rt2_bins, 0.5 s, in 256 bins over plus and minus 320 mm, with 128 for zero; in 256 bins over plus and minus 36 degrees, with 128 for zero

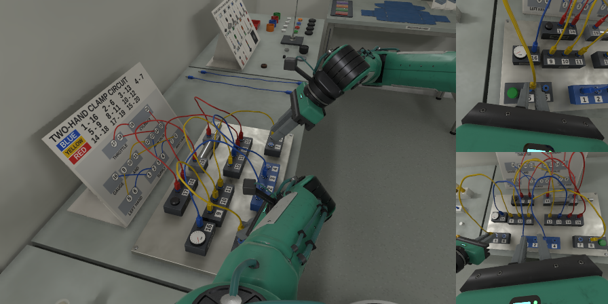R 524 -178 236, 57 15 -81, 24 -97 0, 22. L 543 16 88, 58 -8 -81, -14 -99 0, 12. Base. Camera 436 429 684, 25 -72 -65, -94 -33 -1

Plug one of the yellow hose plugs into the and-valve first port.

0 128 128 128 128 128 128 204 127 129 125 128 128 128 255 128 128 128
